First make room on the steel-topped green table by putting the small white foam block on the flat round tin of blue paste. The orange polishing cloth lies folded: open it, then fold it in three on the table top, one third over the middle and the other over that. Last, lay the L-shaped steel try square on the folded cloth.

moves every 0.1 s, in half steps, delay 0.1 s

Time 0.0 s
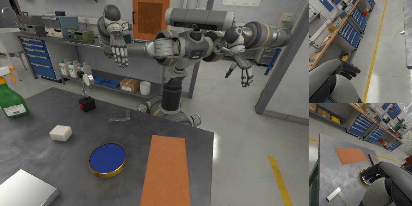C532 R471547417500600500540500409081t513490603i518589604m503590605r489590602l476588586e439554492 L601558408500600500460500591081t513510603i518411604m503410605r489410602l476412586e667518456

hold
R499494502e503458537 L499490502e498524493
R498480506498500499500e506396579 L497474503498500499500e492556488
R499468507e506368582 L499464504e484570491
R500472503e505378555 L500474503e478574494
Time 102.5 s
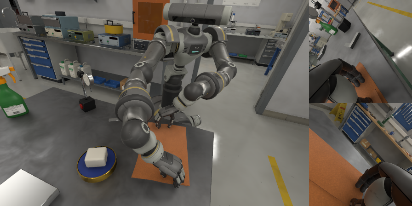C532 R523606320506600499599494484020t512523604i518556605m503556606r489556602l477558592e494553397 L522606380498598483599500485030t513482605i518439605m503439605r490439602l477437591e602558435

R490462502499500502500 L494464500497500500500
R464460505500500503500t501500500e469474508 L480462504489500504500t500501500
R438474510502500504500 L465474510480500504500t499500500
R424486511500500506500 L457484510476500503500
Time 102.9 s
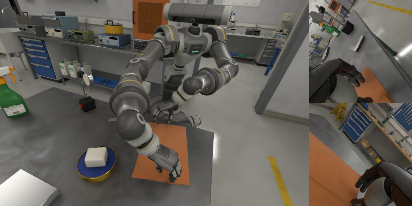C532 R518599321505600499599495484020t511523605i518556605m503556606r489556602l477558592e489550398 L519600381496597477599500485030t514482605i518439605m503439605r490439602l477437591e603555434

R423490513500498506500t501500500 L455490509476500503500
R434490512502498504500 L464490508482500503500e494486498
R451492508502500504500 L472492508486500504500
R475498505
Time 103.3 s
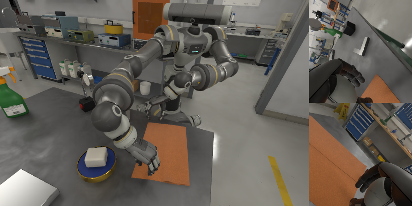C532 R502597323501600500599499485020t512523605i518556605m503556606r489556602l477558592e483548401 L510597382494592462599500485030t513482605i518439605m503439605r490439602l477437591e602553433

R492502501 L496502502497500500500
hold
hold
R498522496500498497500t500499500i500502501m500502500r500502500l500501500 L497522500500500503500t500502500i500499500m500499500r500499500l500499500
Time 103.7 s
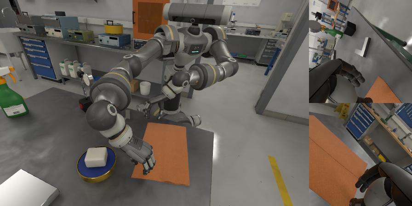C532 R500597324500600500599500485020t512523605i518556605m503556606r489556602l477558592e482547401 L509597382494591460599500485030t513482605i518439605m503439605r490439602l477437591e601552433

R495542493498498496500t500495500i500505501m500505500r500505500l500504500 L496542499t500505500i500496500m500495500r500495500l500495500
R497548495500500497500t500492500i500508501m500508500r500508500l500508500 L498544499500498503500t500509500i500492500m500492500r500492500l500493500
R498534499t500489500i500510500m500510500r500510500l500510499e557506483 L500534500m500493500r500493500
R502516501t500490500i500509500m500510500r500510500l500509499e539500489 L500520503500500500500l500497500
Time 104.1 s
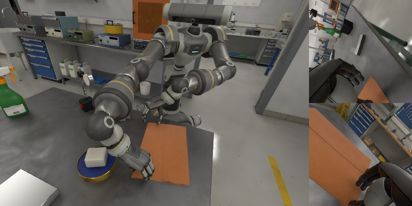C532 R499605322503600499599497485032t512517605i518562606m503562606r489562602l477564592e490550398 L508604382492591460599502486042t513488605i518433605m503433605r490433602l477432592e601557434

L500506500i500498500r500498500l500497500
hold
R500500500l500501500
hold
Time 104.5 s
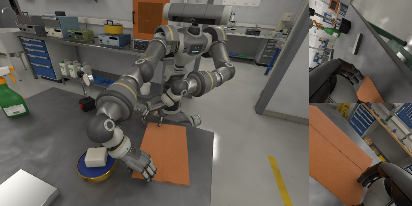C532 R499606323502600499599497485048t512509605i518569606m503570606r489570602l477571591e495550396 L508606382492591460599502486047t513491605i518431605m503431605r490430602l477428592e600558435

hold
R500504500 L498502499
R500506500 L498506499
R502506501 L500508497
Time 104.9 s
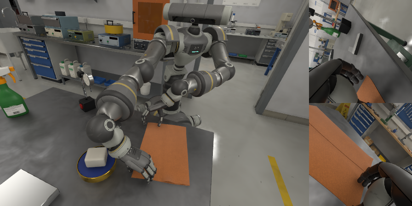C532 R499606323502600499599498485048t512509605i518569606m503570606r489570602l477571591e495550396 L508606382492591460599502485047t513491605i518430605m503431605r490430602l477428591e600558435

R500506503 L501510496
L500512494
R500508500m500500499
hold
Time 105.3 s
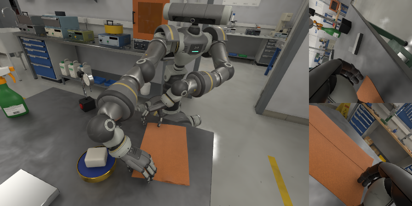C532 R500607323502600499599497485048t511509605i518569606m503570606r489570602l477571591e496550396 L508606382492591460599503485048t512491605i517431605m503431605r490430602l477428591e599559435

Rt502501500
Ri500501499
hold
Rt503501500 Li501498500
Rt502503500i500496500m500497500r500496500l500495500 L504512495t501497499i500503500m500503500r500503500l500504500
R503508497t501505500i500495500m500495500r500495500l500494500 L505512497t501495500i500505500m500505500r500505500l500506500
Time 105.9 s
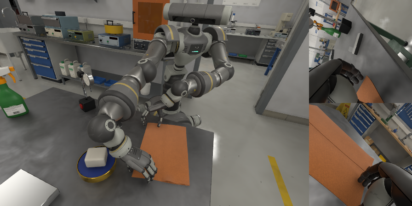C532 R500607323502600499599498485049t511508604i518570605m503570605r489570602l477571591e498550396 L508607382491591460599503485048t512491605i517431605m503431605r490430602l477428592e599559435

R507508498t501505500i500495500r500495500l500494500 L508512497
R507506498i500495500m500496500r500495500l500494500 L510512495t501495500m500505500r500505500l500505500
R510508498i500495500m500496500r500495500l500494500 L511512494m500505500r500505500l500506500
R507508498m500496500r500495500l500494500 L511512494t501496500m500505500r500505500
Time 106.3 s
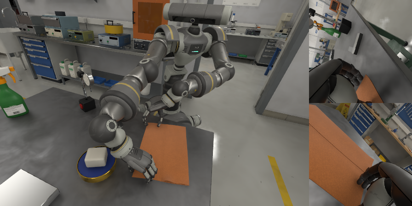C532 R501607323502600499599498485042t512509604i518563605m503564605r489564602l476563591e500549395 L509607382491591460599503485040t512487604i517431605m503437605r490436602l477435592e600559435

R507508498t501506500i500496500m500496500r500495500l500494500 L511512494t501496500m500505500r500505500l500505500
R507508498i500496500m500496500r500495500l501495500 L511514494t501496500m500505500r500505500l500505500
R508510497i500496500m500496500r500495500l501495500 L511514494t501496500m500505500r500505500l500505500
R508510497t501507500i500496500m500496500r500495500l500495500 L511514494m500505500r500505500l500505500
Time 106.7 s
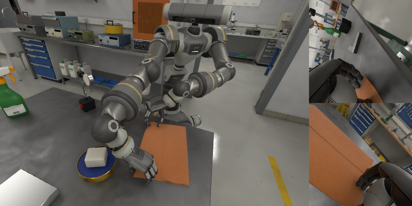C532 R502607323502600499599498485038t512509604i518559605m503559605r489558602l477556591e502549395 L510607382491591460599503485033t512482604i516431605m503443605r490442602l477442592e601559435

R507510498i500496500m500496501r500495500l500496500 L511514494t501497500m500505500r500504500l499505500
R510510498i500496500m500496501r500495500l500496500 L512514495t500497500i501500500m500505500r500505500l500504500
R508510497t501508500i500496500m500496500r500495500l500495500 L512514495m500505500r500505500l500505500
R508510497t500508500i500497500m500496500r500495500 L512514495t501498501m500505500r500505500l500505500
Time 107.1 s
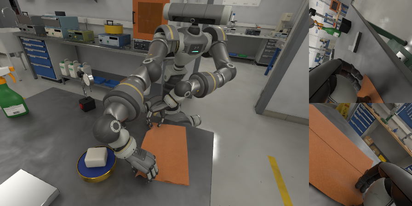C532 R503607323502600499599498485030t512511605i518553605m503553605r489552602l477551591e503549395 L511607381491591460599503485026t512478604i516430605m503448605r490448602l477447592e602560435

R507510498t500508500i500497501m500496501r500495500l500495500 L510514495t501497501i501501501m500506500r500505500l500505500
R508510497t500509500i500497501m500496501r500495500l500495500 L511514494i501501501m500506500r500505500l500505500
R508510497t500510499i500496500m500495500r500495500l500495500 L512514495t501496500i501501500m500507499r500505500l500505500
R505510497t500509500i500495500m500495500r500495500l500495500 L512516495t501495500i501499500m500508499r500505500l500505500
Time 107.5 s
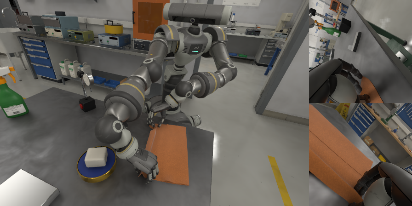C532 R505607322502600499599498485021t512515605i518548605m503548605r489545602l476545592e504549394 L512607381491591460599503485024t511475605i516426605m503452607r490454602l477453592e603560435

R505512497t500509500i500495500m500495500r500495500l501496500 L511516494t502494500m500504498r500505500l500505500
R504510498t500508500i500496500m500495500r500495500 Lt502496499i501503500m501506497r500490500l499496501
Rt500510499i500495499m500495500 L507514495t503490497i501508500m501508496r500490500l500489500
R503512497t501511499i500496499m500495500 Lt503485495i501511500m501510496
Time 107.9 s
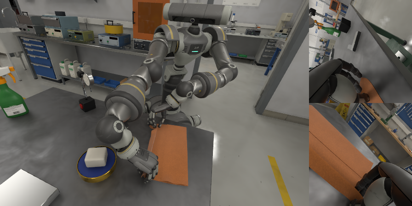C532 R505606322502600499599498485009t512521605i518542605m503542605r489540602l477540592e504549394 L513607381491591459599503485023t511473605i516424605m503451607r489453602l476455592e604560435

Ri500497499 Lt503485495i501511500m501510496
Rt500509499 L504514495
Rt500510499 Li501509500
Ri500498500
Rt500511499
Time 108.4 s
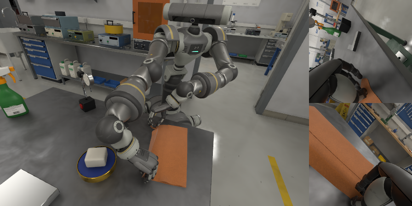C532 R505606322502600499599498485001t512525606i518540605m503538605r489538602l477540592e504549394 L513607381491591460599503485009t513463602i516428605m503456606r490448602l477446592e604560435

hold
Rt501514496m500497498 L507508495t501497499m500504498r500499500l500499500
Rt502520494i499494498m500495498 L505498497t500510502i501506500m500492500r500492500l499492501
Rt502525491i499492496m501494497 L503494497t500523503i501501500m500483500r500487500l499487501
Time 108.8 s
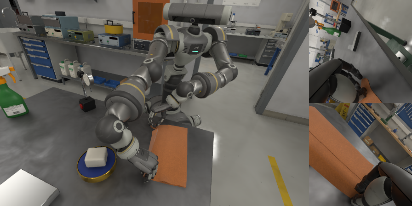C532 R505606322502600499599498485000t512527606i518540605m503539606r489538602l477540592e504549394 L514607381491591460599503485007t513463601i516430605m503456606r490448602l477446592e604560435

Rt502524492 L497494497t499527503m501479500r500484500l499485500
L493498499502500501500m500486499l501489499
Ri497492497 L493502499m500489499
L493502499t500504500
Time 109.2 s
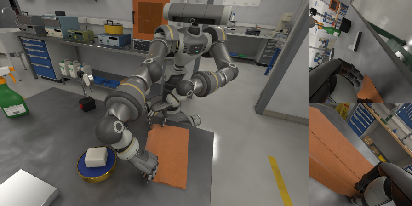C532 R505606322502600499599498485000t513528606i520540605m504539606r489538602l477540592e504549394 L513605381492591460599503486040t512487605i517431605m503436606r489432602l476430592e604559435

L493502499
L493502499
L493502499
L493502499500500503500
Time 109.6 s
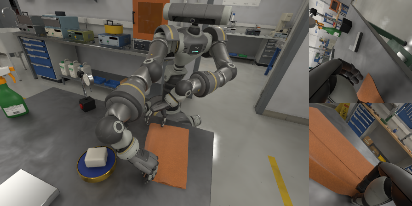C532 R505606322502600499599498485000t512528606i516540605m504539606r489538602l477540592e504549394 L512605381492591460599503486047t512491605i517431605m503430605r489430602l477428592e603559435

L493504499
L493502499
L493502499
L494502498
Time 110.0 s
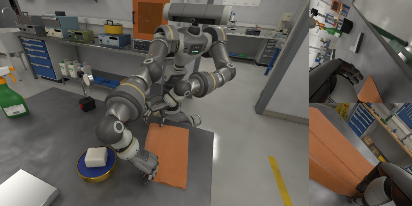C532 R505606322502600499599498485000t512528606i516540605m504539606r489538602l477540592e504549394 L510606381490591460599504486047t512491605i517431605m503430605r489430602l477428592e602559435

hold
L498502499
hold
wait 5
L500506497
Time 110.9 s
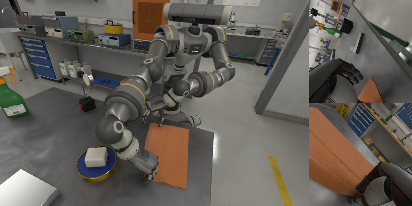C532 R505606322502600499599498485000t512528606i516540605m504539606r489538602l477540592e504549394 L509606381490591460599504485047t512491605i517431605m503430605r489430602l477428592e601560435

L498514496
L497516495
L500514494
Lt503499500
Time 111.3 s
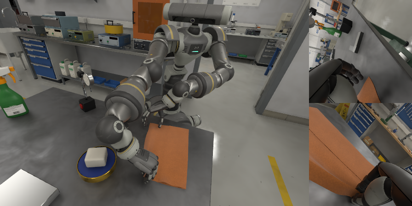C532 R505606322502600499599498485000t512528606i516540605m504539606r489538602l477540592e504549394 L509607381490591460599504485048t510492604i517431605m503430605r489430602l477428592e600560436

L503512497i501499501
Lt504499500
Li501498501
Lt505499500
hold
